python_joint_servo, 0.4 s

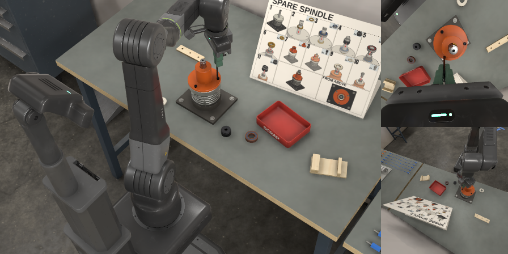R joints -19 20 85 0 75 50, 491 85 200, 0 1 -100, 50 86 0, 4. Torso joints 421. Base. Camera -405 -671 1349, 43 45 -78, 64 -77 -9
arm.servo_j([-0.340, 0.346, 1.481, 0.007, 1.315, 0.866])
arm.gripper.move(0.004)
torso.move(0.421)
base.move(0.000, 0.000, 0.000)

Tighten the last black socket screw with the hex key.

arm.servo_j([-0.342, 0.341, 1.499, 0.002, 1.303, 1.799])
arm.gripper.move(0.000)
